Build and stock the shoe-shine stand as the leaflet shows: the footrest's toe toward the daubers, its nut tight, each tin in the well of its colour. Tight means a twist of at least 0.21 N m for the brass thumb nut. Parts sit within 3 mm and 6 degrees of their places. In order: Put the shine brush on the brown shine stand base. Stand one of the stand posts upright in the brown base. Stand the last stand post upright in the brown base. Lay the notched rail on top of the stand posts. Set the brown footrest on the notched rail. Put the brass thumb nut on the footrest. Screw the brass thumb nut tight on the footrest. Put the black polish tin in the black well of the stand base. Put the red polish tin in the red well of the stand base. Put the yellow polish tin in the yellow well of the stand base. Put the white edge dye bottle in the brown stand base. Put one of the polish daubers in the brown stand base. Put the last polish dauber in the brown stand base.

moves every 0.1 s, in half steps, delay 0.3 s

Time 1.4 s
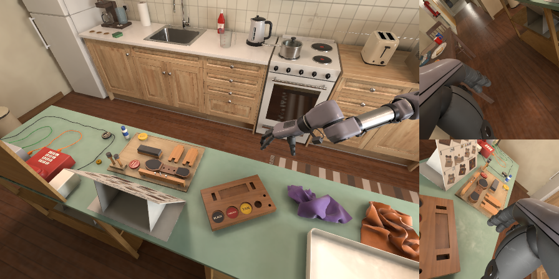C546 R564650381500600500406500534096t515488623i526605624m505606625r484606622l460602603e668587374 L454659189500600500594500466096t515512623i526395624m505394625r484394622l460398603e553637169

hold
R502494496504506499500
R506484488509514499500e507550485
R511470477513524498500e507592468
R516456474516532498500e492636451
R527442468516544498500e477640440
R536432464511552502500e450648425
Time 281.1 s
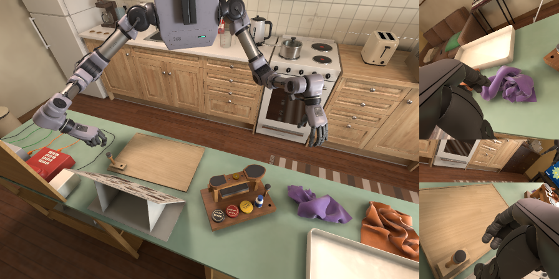C546 R364672410500600500598500522031t515524624i523570625m505569625r489540566l473538559e351616480 L604659410500600500478500598096t515512623i526395624m505394625r484394622l460398603e569637504

hold
hold
R498514501t500498500i500502500m500503500
R497530502
R498538504t500498500m500502500
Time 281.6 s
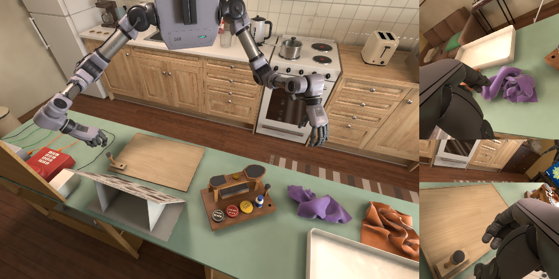C546 R365672409500600500598500522031t515524624i523570625m505569625r489540566l473538559e352616480 L605659410500600500478500598096t515512623i526395624m505394625r484394622l460398603e569637504

R498534504
R497520502
hold
R500500500500500500500
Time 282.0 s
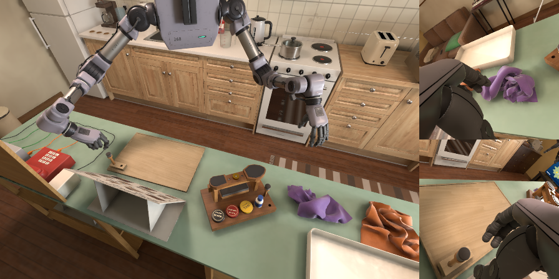C546 R364679410500600500598500522035t515522624i523572625m505572625r489540566l473538559e354619479 L605659410500600500478500598096t515512623i526395624m505394625r484394622l460398603e569637504

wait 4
R502500499
hold
hold
hold
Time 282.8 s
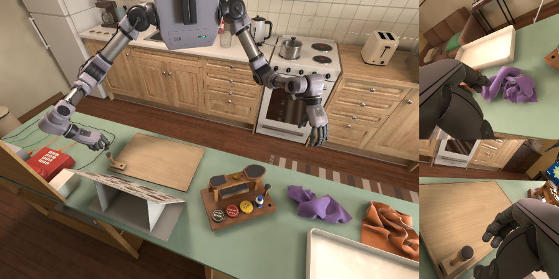C546 R364680410500600500598500522035t515522624i523572625m505572625r489540566l473538559e355620479 L605659410500600500478500598096t515512623i526395624m505394625r484394622l460398603e569637504

R505516506
R512532513
R516544518
R512546516
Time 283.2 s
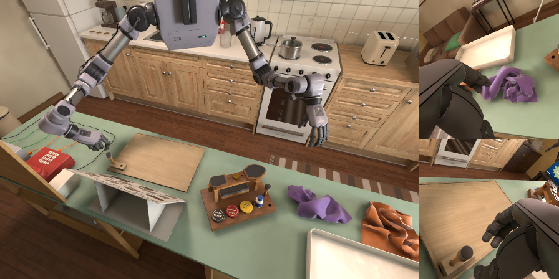C546 R365681410500600500598500522035t515522624i523572625m505572625r489540566l473538559e355620480 L605659410500600500478500598096t515512623i526395624m505394625r484394622l460398603e569637504

R508546511
R505542506
R501534502
R500526500
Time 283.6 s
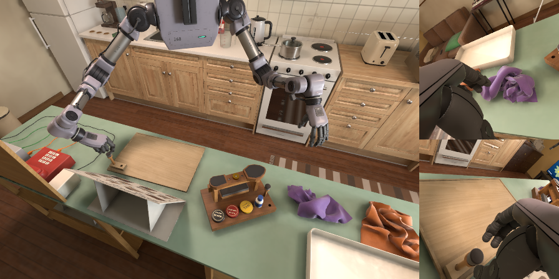C546 R367689413500600500598500522035t515522624i523572625m505572625r489540566l473538559e357624482 L605659410500600500478500598096t515512623i526395624m505394625r484394622l460398603e569637504

R500516500
hold
hold
hold
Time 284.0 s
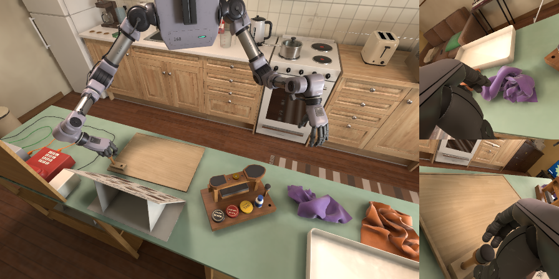C546 R368696414500600500598500522035t515522624i523572625m505572625r489540566l473538559e361627481 L605659410500600500478500598096t515512623i526395624m505394625r484394622l460398603e569637504

Rt500503500i500497500m500497500
Rt500505500i500495500m500495500
Rm500495500
Rt500504500i500495500m500495500
Rt500504500i500495500m500495500
Ri500495500m500495500
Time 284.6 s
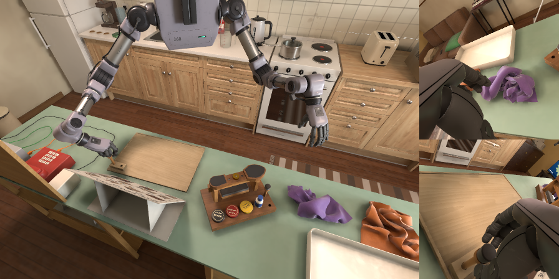C546 R368696414500600500598500522030t515524624i522569625m505569625r489540566l473538559e361628481 L605659410500600500478500598096t515512623i526395624m505394625r484394622l460398603e569637504

Rt500504500i500495500m500495500
Rt500499500i500499500m500495500
Rt500501500i500498500m500499500
Rt501509498i500496499m500498499r500500499
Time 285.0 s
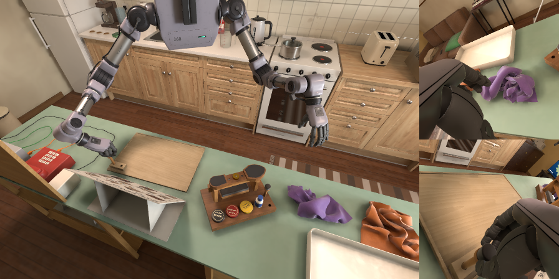C546 R368696414500600500598500522019t515529624i522563626m505562625r489540566l473538559e361628481 L605659410500600500478500598096t515512623i526395624m505394625r484394622l460398603e569637504

Rt501516496i499493498m500496498r500500497l500500497
Rt501513496m500495497
R500488497t501513496i499492497m500493497r500500497
R500466497500502500500i499491497r500500497l500500498
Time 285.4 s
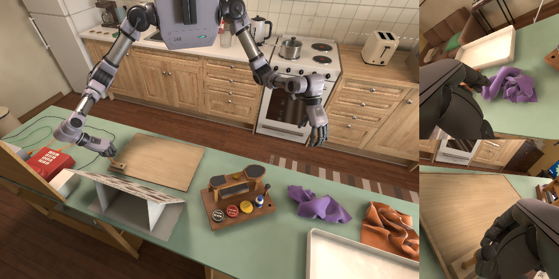C546 R368696414500600500598500522017t515529624i522562626m505561626r489540565l473538559e361628481 L605659410500600500478500598096t515512623i526395624m505394625r484394622l460398603e569637504

R504442492500508500500t502514496l500500498
R509424481500518500500r500500497l500500498
R519412464500532500500t502515496l500501498
R530404449500544500500t502517495i499491497m500492497r500501497l500501498
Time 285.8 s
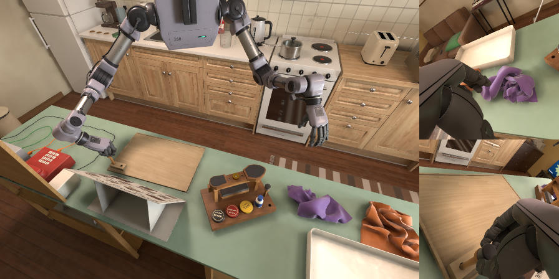C546 R368692414500600500598500521016t515530624i522561625m505560625r489540561l473538555e358625482 L605659410500600500478500598096t515512623i526395624m505394625r484394622l460398603e569637504

R535398440500554497500t502518495i499490497l500501498
R536400437500558497500
R536400437499558498500r500501499l500501499
R535404440499554498500
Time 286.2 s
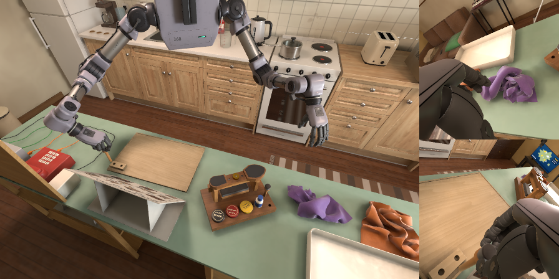C546 R372673405499600500600501496016t515530624i522561625m505560625r488541558l473538553e350616483 L605659410500600500478500598096t515512623i526395624m505394625r484394622l460398603e569637504

R532408442499552498500
R530420449499546498500
R527430456500540500500
R522442462500534500500
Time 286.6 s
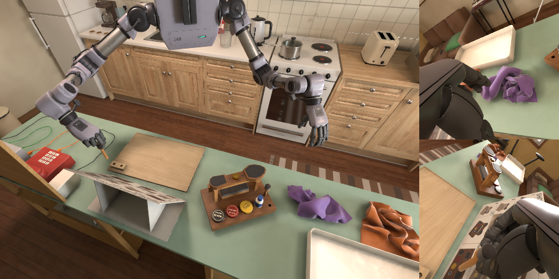C546 R380652393500600500590500457015t515531624i522561626m505560625r488542556l472539551e348611480 L605659410500600500478500598096t515512623i526395624m505394625r484394622l460398603e569637504

R514458472500524500500
R508478487498512501500
hold
hold
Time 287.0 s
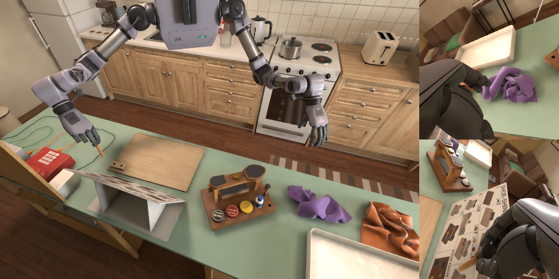C546 R385638384500600501575500434015t515531624i522561626m505560625r488542556l472539551e353613474 L605659410500600500478500598096t515512623i526395624m505394625r484394622l460398603e569637504

hold
B502501503
B505504511
B510508523
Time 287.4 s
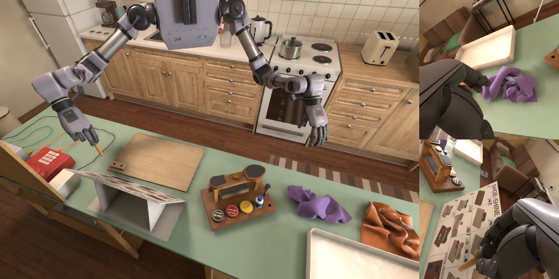C546 R385637383500600500573500432015t515531624i522561626m505560625r488542556l472539551e353614474 L605659410500600500478500598096t515512623i526395624m505394625r484394622l460398603e569637504

B515513537
B520517548
B524521558
B527523565
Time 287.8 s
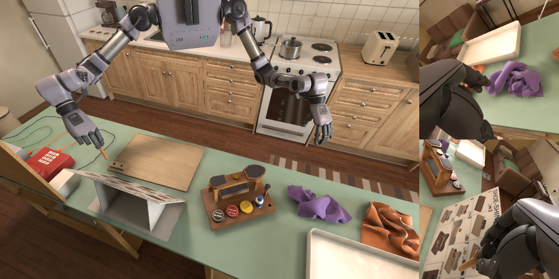C546 R398637376500600500577500436015t515531624i522561626m505560625r488542556l472539551e360614464 L615659416500600500473500596096t515512623i526395624m505394625r484394622l460398603e574637507

B530526574
B532528579
B533529580
B533530581
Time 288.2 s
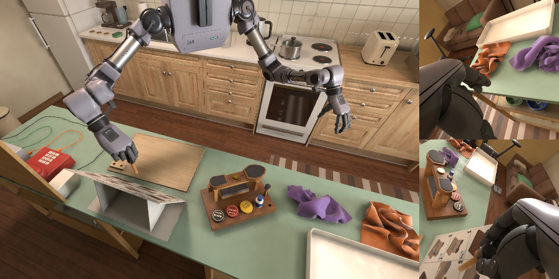C546 R440637357500600500588500452015t515531624i522561626m505560625r488542556l472539551e387614437 L646659437500600500455500589096t515512623i526395624m505394625r484394622l460398603e589637519

B533530580
B530527574
B528524569
B525521562
